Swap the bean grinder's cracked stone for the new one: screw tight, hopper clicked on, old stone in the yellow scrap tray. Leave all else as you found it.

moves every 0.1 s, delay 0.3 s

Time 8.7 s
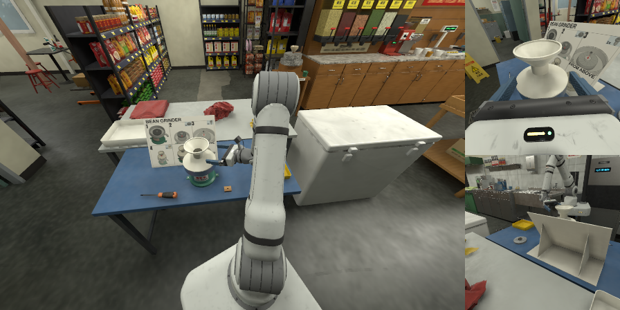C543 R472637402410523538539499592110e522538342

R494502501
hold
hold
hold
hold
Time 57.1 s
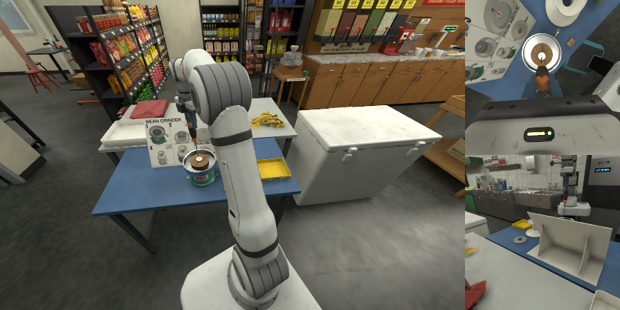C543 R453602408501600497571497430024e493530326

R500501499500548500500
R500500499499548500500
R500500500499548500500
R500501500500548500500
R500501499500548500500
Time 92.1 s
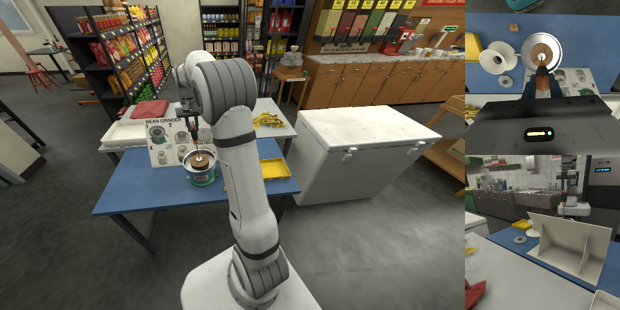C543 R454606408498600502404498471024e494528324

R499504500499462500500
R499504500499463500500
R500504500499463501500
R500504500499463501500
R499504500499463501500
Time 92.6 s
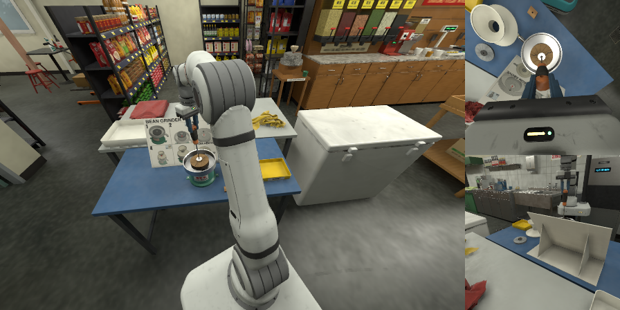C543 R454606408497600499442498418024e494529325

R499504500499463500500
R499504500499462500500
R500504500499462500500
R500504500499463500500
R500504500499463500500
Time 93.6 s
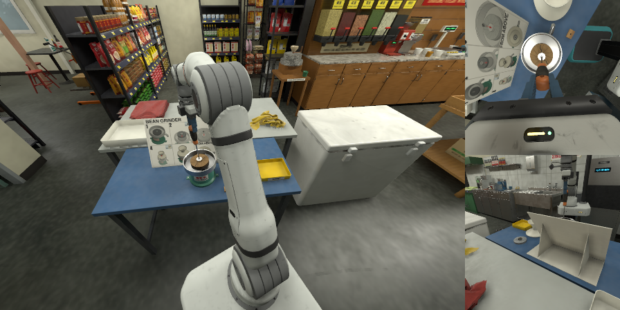C543 R454606408500600497564498423024e493530327

R500504500499462500500
R500504500499463500500
R500504500499463500500
R500504499500465500500
R500504499500477500500
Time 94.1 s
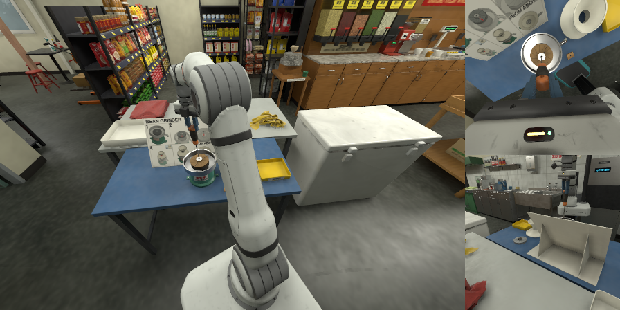C543 R454606407502600498597498478024e492530327

hold
hold
hold
R500503500
R500501500
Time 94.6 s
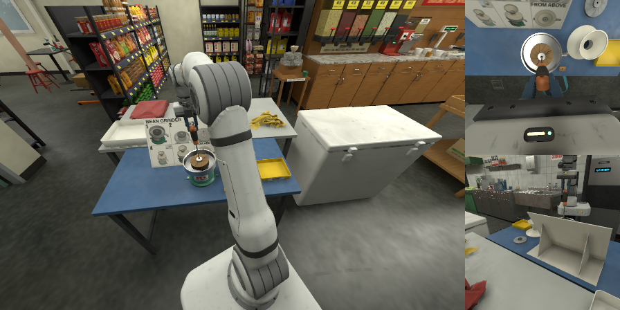C543 R454606407503600499597497523024e492530326

R500499500
R500497500
R500495500
R500495500
hold
hold
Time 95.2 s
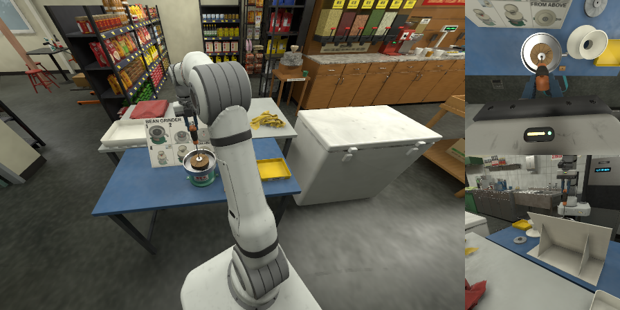C543 R454605407503600499597497523024e492530326

hold
R500499500500518500500
R500499500500537500500
R501500500500546500500
R501500500500547500500
R501500500500547500500
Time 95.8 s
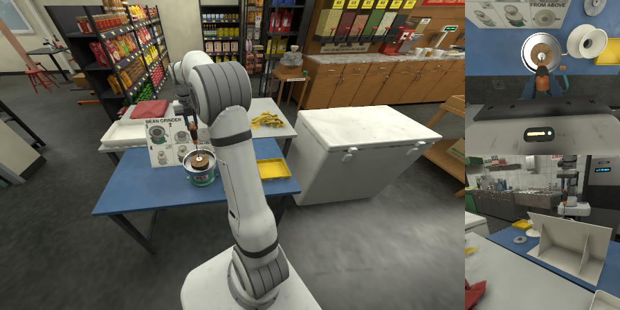C543 R454604407503600499599498515024e492530326

R500499500500547500500
R500500500500547500500
R501499500500547500500
R501499500500547500500
R501499500500547500500
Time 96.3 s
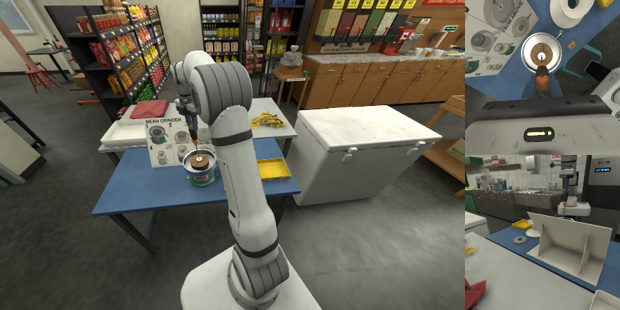C543 R454604407501600497578498437024e493530326

R500500499499547500500
R501500499499547500500
R501500499500547500500
R501499499500547500500
R500499499500547500500
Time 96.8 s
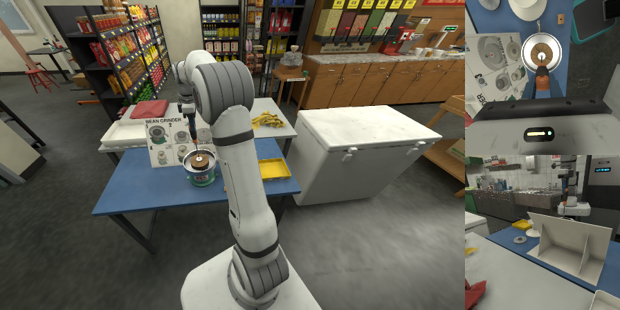C543 R454604408498600497505497400024e494530326

R500499500500547500500
R499500499500547500500
R499499499500547500500
R499499499500547500500
R500500499500547500500
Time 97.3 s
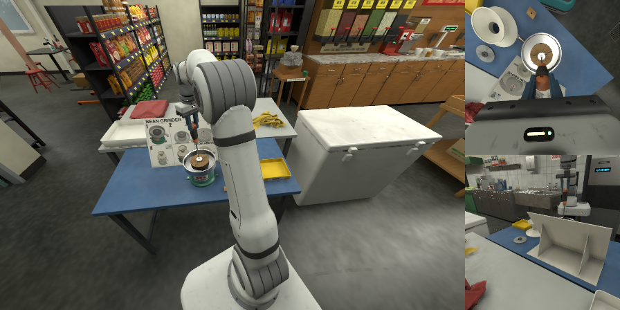C543 R454604408497600499429497430024e494529324

R500500499500547500500
R500500499500547500500
R500499500500547500500
R500500500500547500500
R500499500500547500500
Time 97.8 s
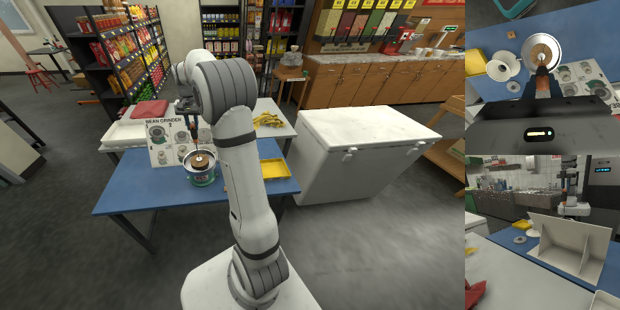C543 R454604408498600502400497506024e494528323

R500500500500547500500
R499500500500548500500
R499500500500545500500
R500500500501529500500
R500499500501512500500
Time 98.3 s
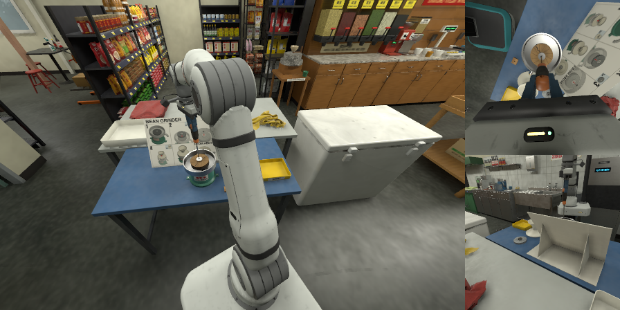C543 R455604407500600503437498578024e494528323

R500499500
hold
hold
hold
R501501499
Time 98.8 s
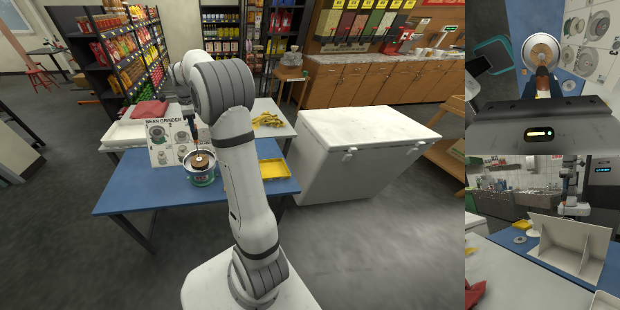C543 R454604407501600503476497597024e493528323

R501502499
R501502499
R500502500
R500502500
R500503500
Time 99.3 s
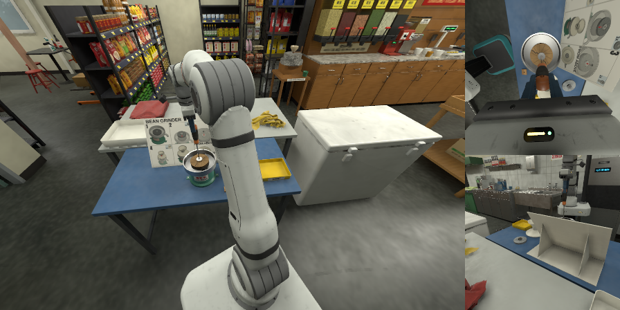C543 R455605407501600503476497597024e493528323

R500503499
R500503499
hold
hold
R500504500499486500500
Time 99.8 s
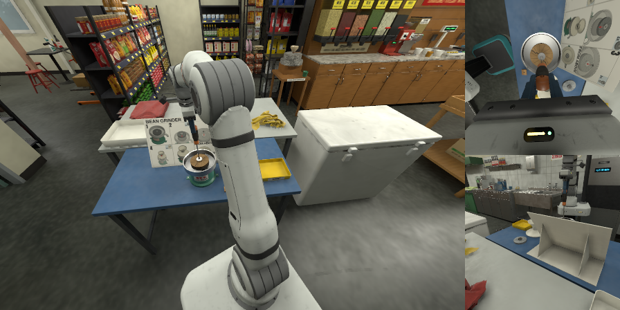C543 R455606407501600504476497597024e493528323

R500503500499471500500
R500503500499463500500
R500503500499463500500
R500503500500463500500
R500503500500463500500
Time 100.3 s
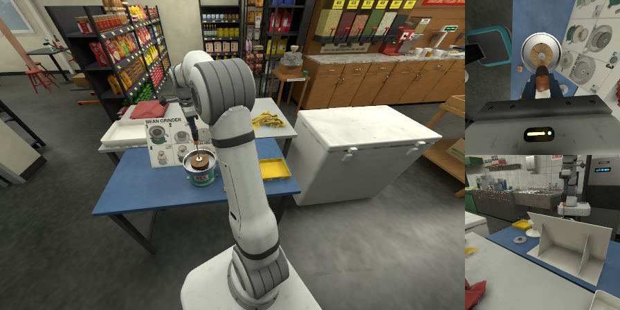C543 R455606407501600504453497588024e493528323

R500503500499463500500
R501503500499463500500
R501503500500462500500
R500504500500462500500
R500504500499463500500
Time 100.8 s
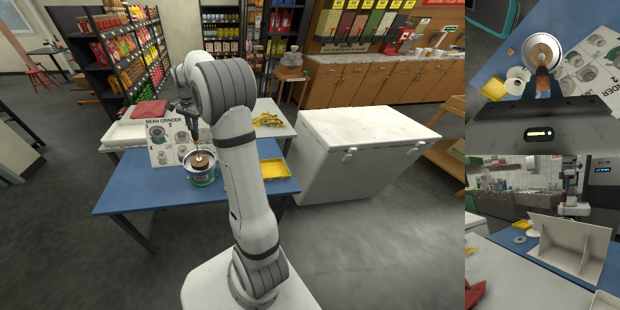C543 R455606408499600503409497541024e494528323

R500504501499463500500
R500504500499463500500
R500503500500463500500
R500503500499463500500
R500503500499463500500
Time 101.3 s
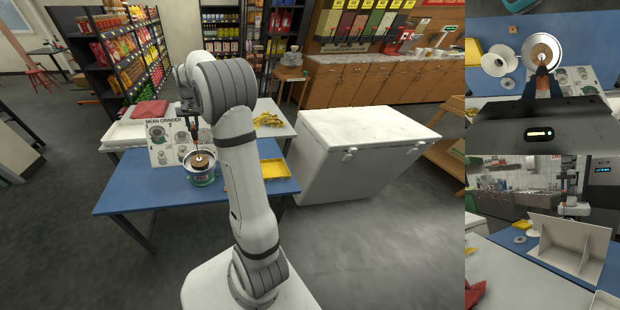C543 R454606408497600502403498477024e494528323

R500503500499463500500
R500503500500462500500
R500503500499462500500
R499503500499463500500
R499504500499463500500
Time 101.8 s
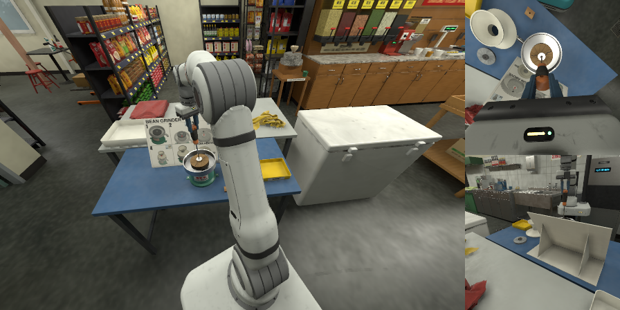C543 R454606408497600500437498423024e494529324

R499504500500463500500
R500503500499463500500
R500503500499463500500
R500504500499462500500
R500504499500462500500
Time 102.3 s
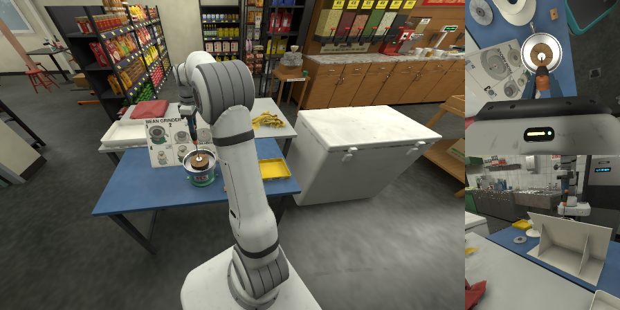C543 R454606408498600498497498400024e493529326

R500504499499463500500
R500504500499463500500
R500503500499463500500
R499503499499463500500
R499504499500462500500
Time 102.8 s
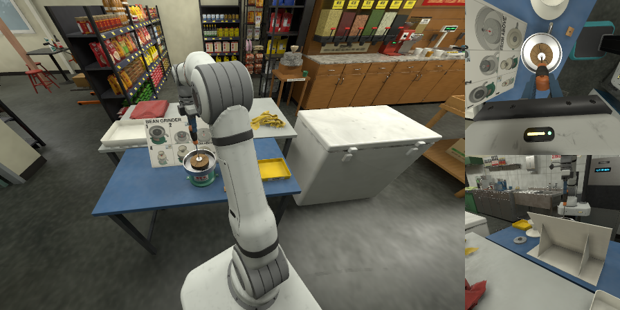C543 R454606407500600497558498419024e493530326

R500504499499462500500
R500504500499463500500
R500503500499463500500
R499503500499463500500
R499503499500465500500
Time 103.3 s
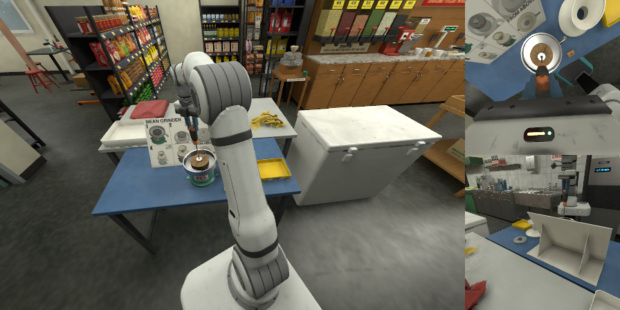C543 R454606407502600498596498471024e492530326

R500503499500477500500
hold
R500504500499498500500
hold
R500503500
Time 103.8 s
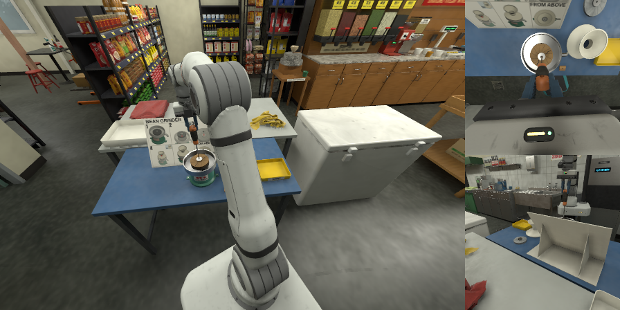C543 R454605407503600499597497523024e492530326

R500502500
R500500500
R500498500
R500496499
R500495499
R500495500
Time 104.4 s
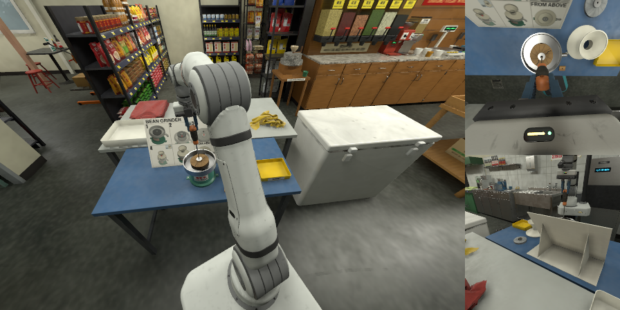C543 R454605407503600499597497524024e492530326

R500497500
hold
hold
R501500500500519500500
R501500500500537500500
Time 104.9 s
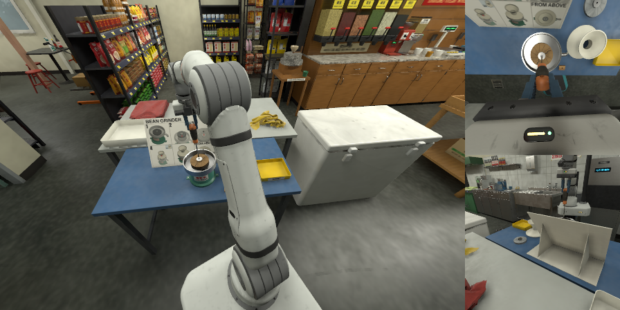C543 R454604407503600498597497524024e492530326

R501500500500546500500
R500499500500547500500
R500499500500547500500
R501500500500547500500
R502500500500547500500
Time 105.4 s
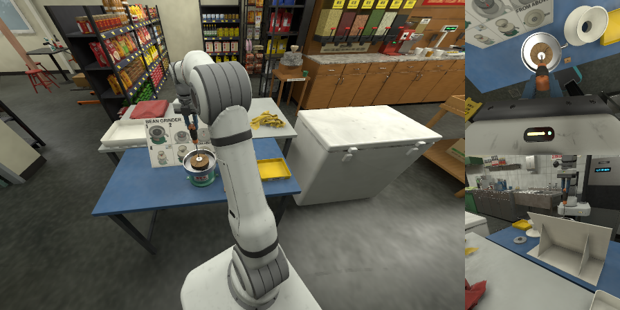C543 R454604407502600497598497482024e492530326

R501500499500547500500
R500499499500547500500
R500499499500547500500
R500499500500547500500
R500500500500547500500
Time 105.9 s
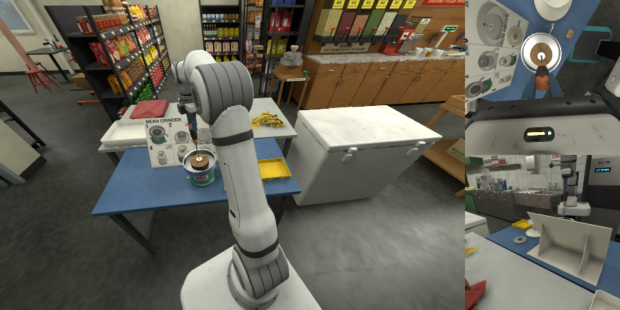C543 R454604407499600497553498415024e493530326

R500500499499547500500
R501500499499547500500
R501499500500547500500
R500499500500547500500
R499499499500547500500
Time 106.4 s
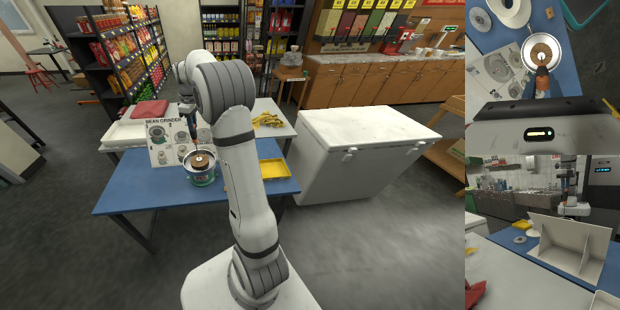C543 R454604407497600498472497404024e494529325

R499500499500547500500
R500500499500547500500
R500500500500547500500
R500500500500547500500
R500500500500547500500
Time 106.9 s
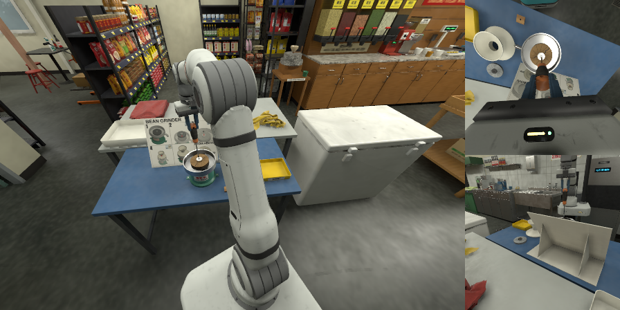C543 R454604408497600501410497457024e494528323

R500500499500547500500
R500499500500547500500
R500499500500547500500
R500499500500547500500
R499500500500548500500
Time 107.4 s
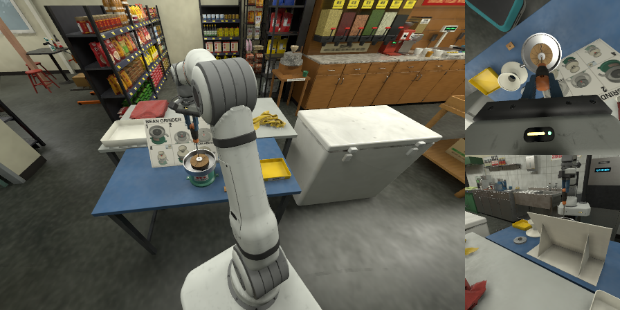C543 R455604408498600503408497538024e494528323

R499500500500545500500
R500500500500529500500
R500500500500512500500
hold
hold
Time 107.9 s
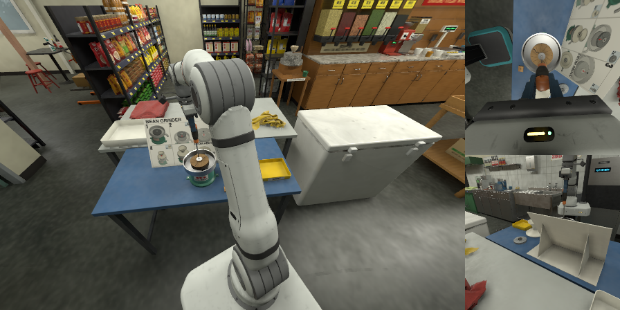C543 R455604407501600503466498594024e493528323

R500500500
R501502500
R501503500
hold
R500502500
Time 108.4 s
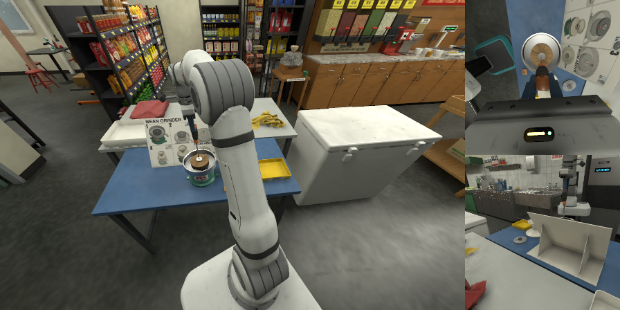C543 R455604407501600503476498597024e493529323

R500502500
R500502499
R500503499
hold
R500503500500500500500
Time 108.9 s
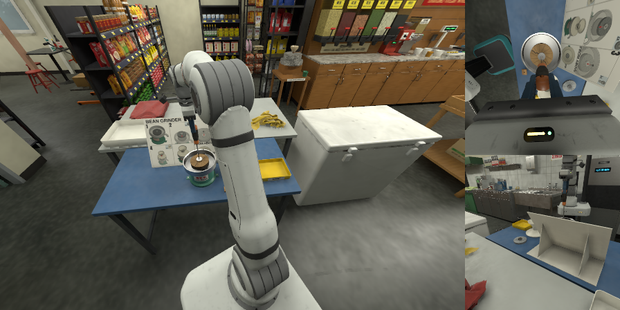C543 R455605408501600503476498597024e493529324

hold
hold
R500503500500486500500
R500503500500471500500
R500503500500463500500
R500503500500463500500
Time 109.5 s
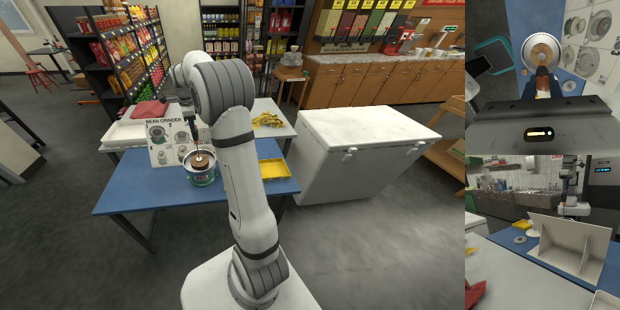C543 R455605407501600503475497597024e493528324

R500503500500463500500
R500503500500463500500
R500503501500463500500
R500503501499463500500
R501503501500462500500
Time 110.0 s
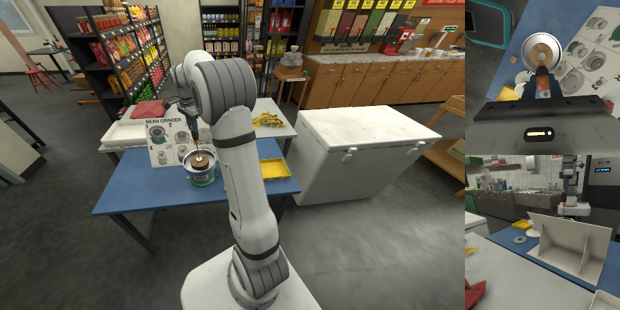C543 R455605408499600504423497563024e494528323

R501503500500462500500
R501503500500463500500
R500503501500463500500
R500503501499463500500
R500503501500463500500
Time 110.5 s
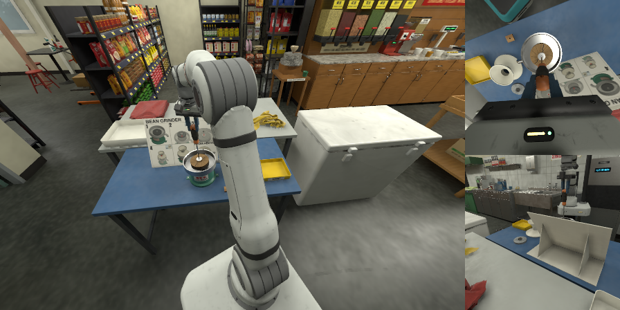C543 R455605408497600503400497503024e494528323

R500503500500463500500
R500503500500463500500
R500504501500463500500
R500504501499462500500
R499504500500462500500
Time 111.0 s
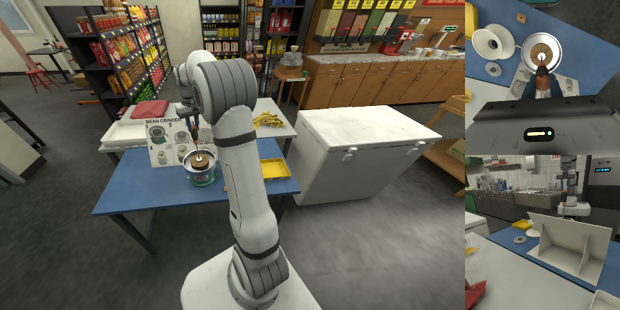C543 R454605408496600501419498442024e494528324

R499504500500463500500
R499504500500463500500
R499504501499463500500
R500504501499463500500
R500504501500463500500
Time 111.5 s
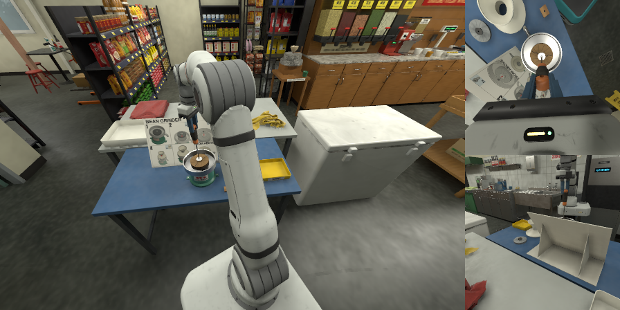C543 R454605408497600499471498404024e494529325

R500504500500462500500
R499504500500462500500
R499504500500463500500
R499504499500463500500
R500504499500463500500
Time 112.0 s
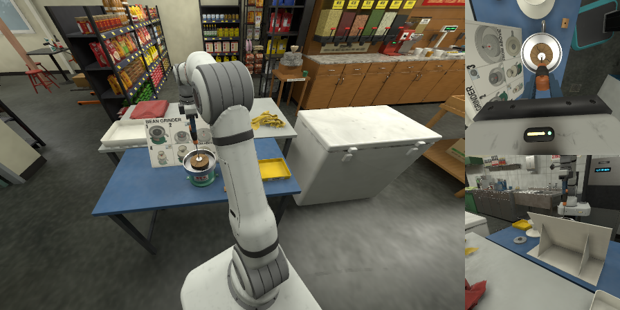C543 R454605408499600497536498407024e493530326

R500504500499463500500
R500504500499463499500
R500504500499462499500
R500504500500462500500
R501504500500463500500
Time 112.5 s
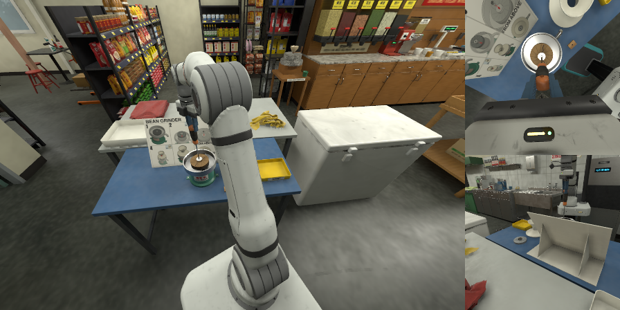C543 R454605408501600497585498447024e493530327

R501504500500463500500
R500504499500465499500
R500504500500477499500
hold
R501504500
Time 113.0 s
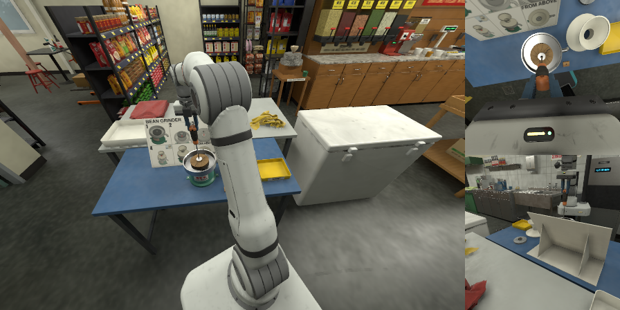C543 R454605407502600498599498510024e492530326

hold
hold
R500502500
R501500500
R501498500
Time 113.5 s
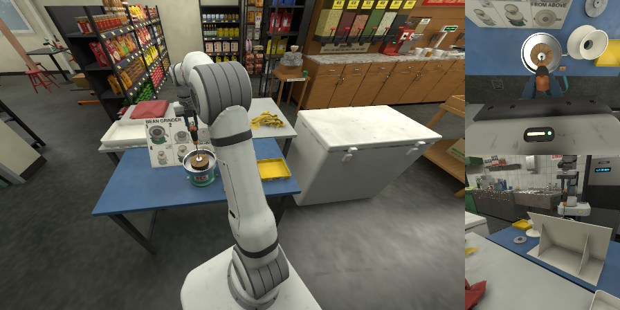C543 R454605407502600499597498523024e492530326

R501496500
R500495500
R500495500
hold
hold
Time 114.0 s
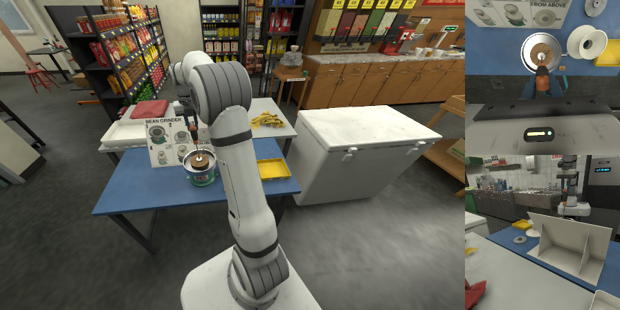C543 R454604407503600499597498523024e492530326

hold
R500499500500518500500
R500499500500537500500
R500500500500546500500
R501500500500547500500
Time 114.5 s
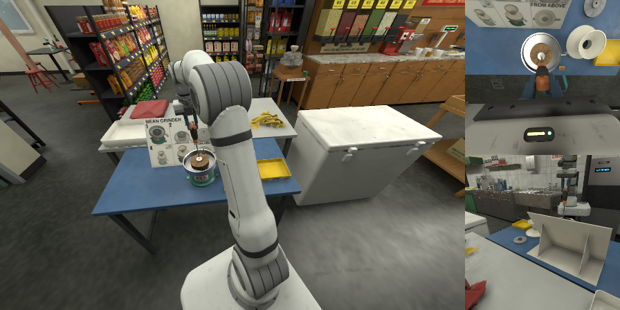C543 R454604407503600499598497522024e492530326

R501500500500547500500
R501499500500547500500
R501500500500547500500
R501500500500547500500
R501500499500547500500
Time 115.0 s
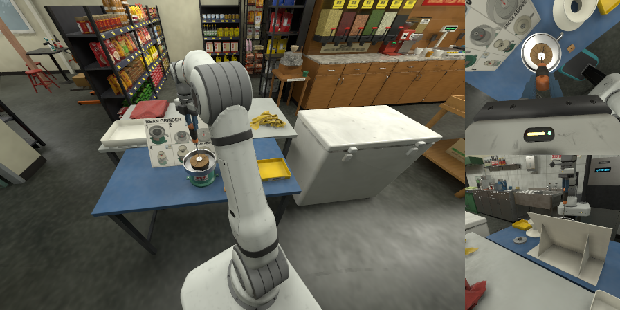C543 R454604407501600497583497444024e493530326

R500499499500547500500
R500499499500547500500
R500500500500547500500
R500500500500547500500
R500500499500547501500
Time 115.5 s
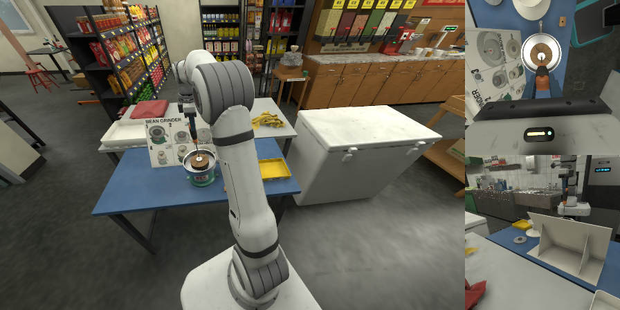C543 R454604408498600497513497401024e494530326

R500499499500547501500
R500499499500547500500
R500498499500547500500
R500499499500547500500
R500499499500547500500
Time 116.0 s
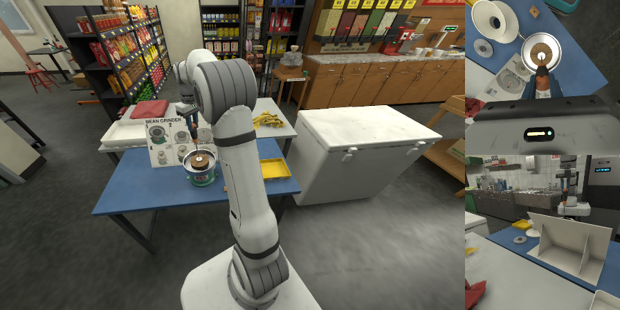C543 R454604408496600500435497424024e494529324

R500500500500547500500
R500500500500547500500
R500500500500547500500
R500499499500547500500
R499500500500547501500
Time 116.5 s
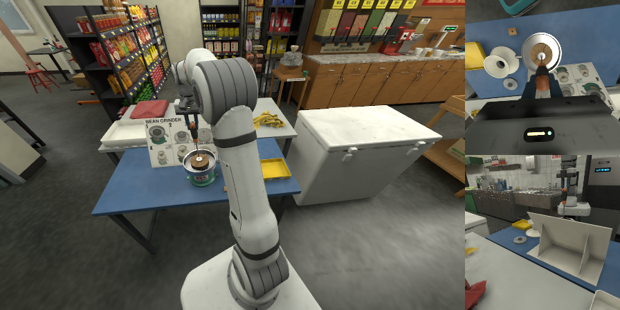C543 R455603408498600502400498497024e495528323

R499499500500547501500
R500499500500547500500
R500500500500548500500
R500501500500545500500
R500500500500529500500
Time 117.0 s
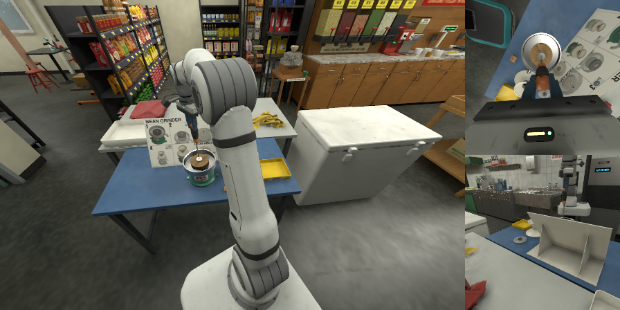C543 R455603408499600503431497572024e494528323

R500500500500512500500
hold
R500499499
hold
hold
